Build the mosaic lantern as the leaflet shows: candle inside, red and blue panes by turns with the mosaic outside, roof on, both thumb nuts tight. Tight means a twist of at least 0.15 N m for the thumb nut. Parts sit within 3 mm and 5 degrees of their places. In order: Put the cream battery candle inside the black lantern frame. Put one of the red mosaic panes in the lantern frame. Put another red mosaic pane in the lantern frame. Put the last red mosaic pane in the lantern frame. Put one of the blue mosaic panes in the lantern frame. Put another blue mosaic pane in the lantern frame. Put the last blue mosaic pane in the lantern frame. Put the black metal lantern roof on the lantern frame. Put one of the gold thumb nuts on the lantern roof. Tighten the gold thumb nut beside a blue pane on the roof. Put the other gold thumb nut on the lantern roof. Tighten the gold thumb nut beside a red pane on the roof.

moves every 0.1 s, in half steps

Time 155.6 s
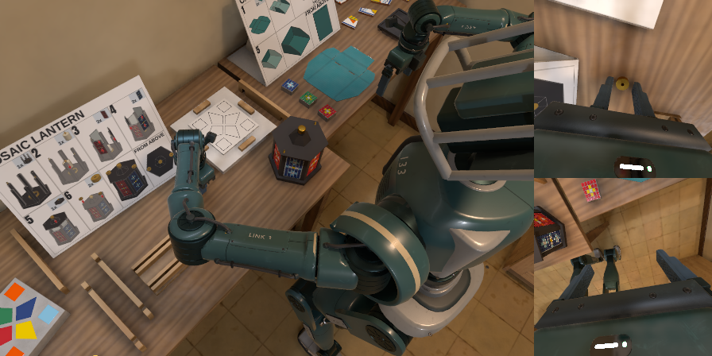C559 R598704450501600500574499567110e673659454 L466755391502600499574498432034e476676323

L500512502
hold
hold
hold
L500500500500500500466
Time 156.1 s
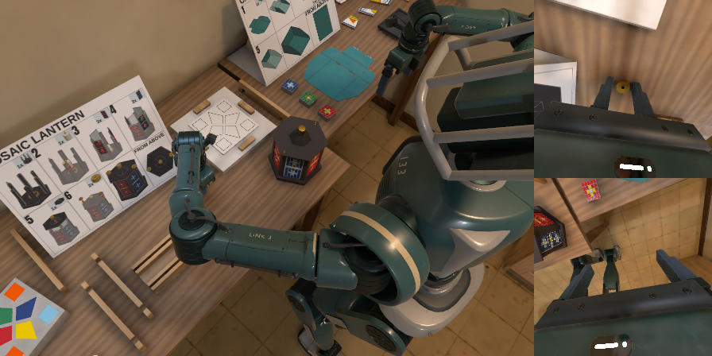C559 R598704450501600500575499567110e673659454 L466757392502600499573498432034e476677324

hold
hold
hold
hold
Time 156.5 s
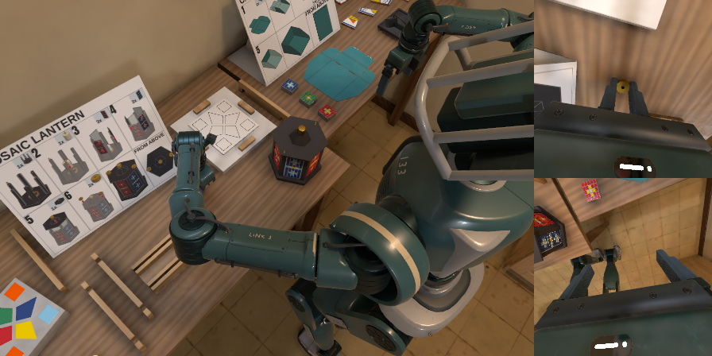C559 R598704450501600500575499567110e673659454 L466757392502600499573498432021e476677324

hold
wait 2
L502484500500496500500
L502466498500494500500
L500444498500492500500e494468490
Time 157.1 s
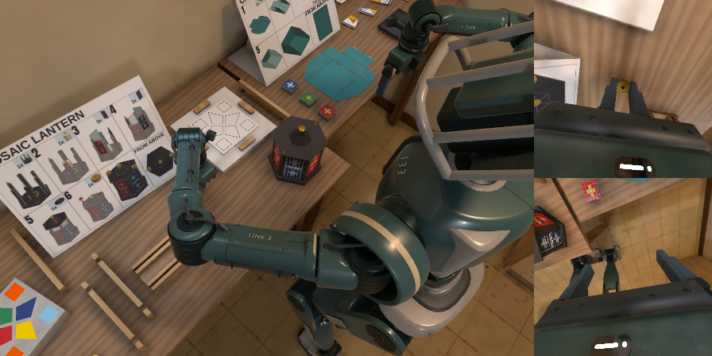C559 R598704450501600500575499567110e673659454 L467752391502600499576498434021e476676323

L498426500500488500500
L505416503500482500500
L515414507500478500500
L521416509498474500500
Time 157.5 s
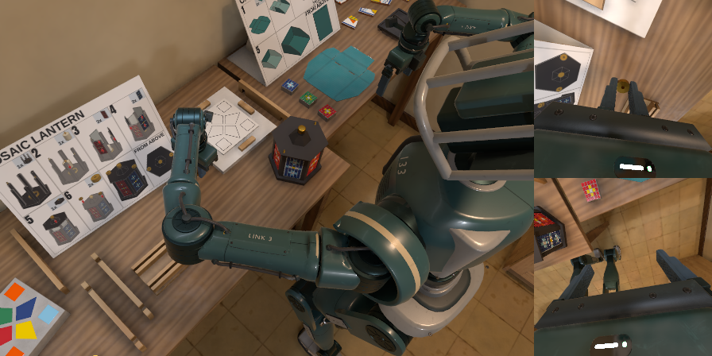C559 R598704450501600500575499567110e673659454 L469733393501600500584499446021e475668321

L526422510498472500500e501464504
L532424513500472500500e501464504
L532424513500470500500e503466507
L534428514500470498500e504464509
